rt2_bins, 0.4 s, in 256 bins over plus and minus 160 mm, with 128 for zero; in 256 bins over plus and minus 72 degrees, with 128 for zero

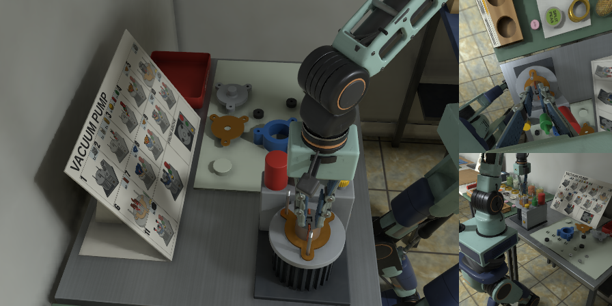R 440 163 203, 0 0 -100, 98 -19 0, 16. Base. Camera 602 641 873, -4 -68 -73, -100 9 -2

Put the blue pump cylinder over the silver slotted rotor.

0 126 110 161 128 128 121 214 128 128 128
